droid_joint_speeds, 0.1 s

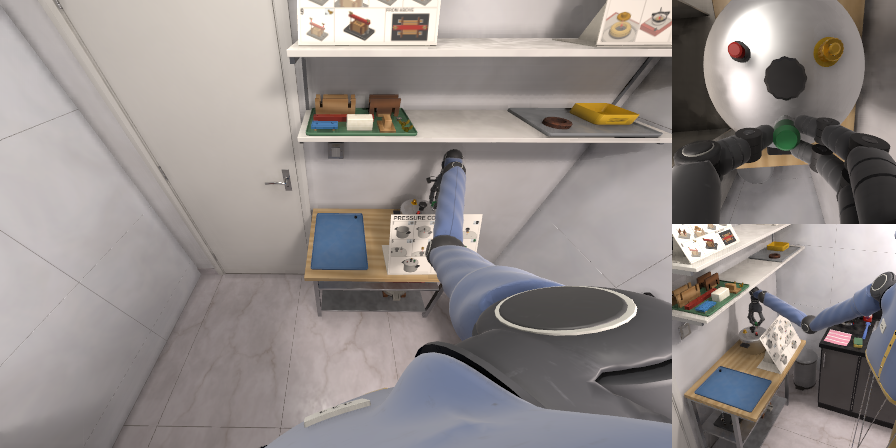R joints 37 32 37 56 -7 -102 -6, 736 -925 195, 1 -1 -100, 83 -56 1, 18, tips 0 -21 175, 15 20 177, -15 18 176. Torso joints 932. Base. Head -26 44. Camera 127 -42 951, 64 -31 -70, -44 -90 0

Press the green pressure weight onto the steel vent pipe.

[0.01, 0.00, 0.00, 0.08, 0.00, -0.08, 0.00, 0.97, 0.000, -0.081, 0.030, 0.000, 0.059, 0.020, 0.000, 0.070, 0.030, 0.000, 0.000, 0.000, 0.00, 0.00, 0.00]
